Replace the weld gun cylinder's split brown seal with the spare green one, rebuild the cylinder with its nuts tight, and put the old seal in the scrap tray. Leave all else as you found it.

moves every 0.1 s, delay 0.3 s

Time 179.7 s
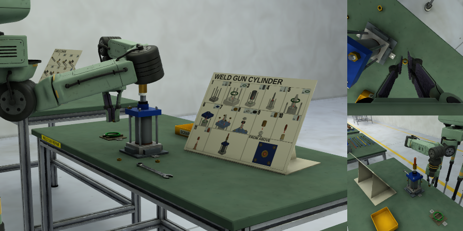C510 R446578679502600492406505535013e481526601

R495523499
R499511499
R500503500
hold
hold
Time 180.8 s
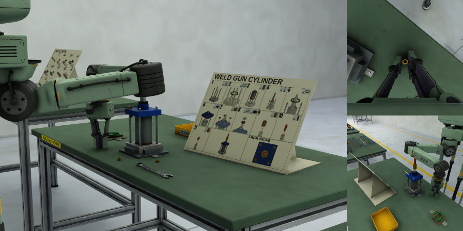C510 R437600678502600492406504535016e482536605

R507466494501512498500
R514458489502524495500
R520455484503533493500
R522454482504536493500
R522455483504533494500
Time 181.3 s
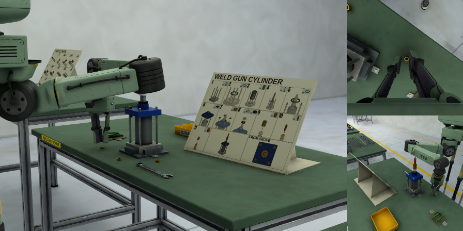C510 R438592677502600493410505542019e482532603

R523454486504529495500
R525459489503525496500
R529466492503523496500
R528479495503519496500
R523493497502513497500
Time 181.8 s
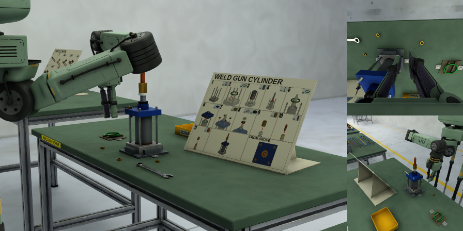C510 R449568669510599497449508586019e478515588

R514502498501507499500
hold
hold
hold
hold
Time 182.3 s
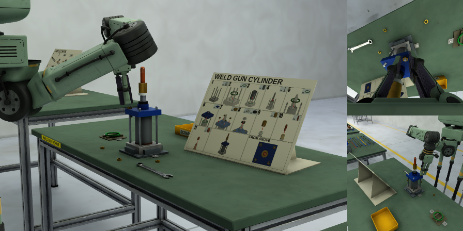C510 R461559666514599497477506597019e475510581

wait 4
R500507500
R500512500500500500491
R500510501
hold
R500501500
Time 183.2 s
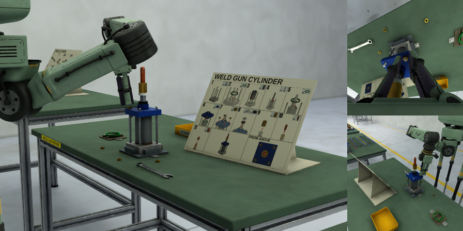C510 R461560666514599497477506597019e475510581

hold
hold
hold
hold
R501501500499497500500
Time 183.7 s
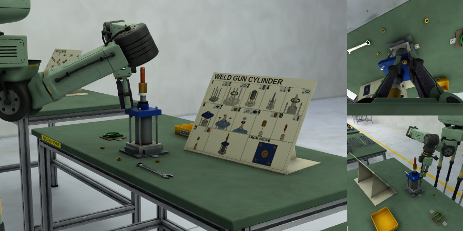C510 R461562666514599498477506597015e476511581

R501500499497481500497
R502500498495463500497e504510501
R502501498493454501505
R502501498493453501500
R503501499492452501500
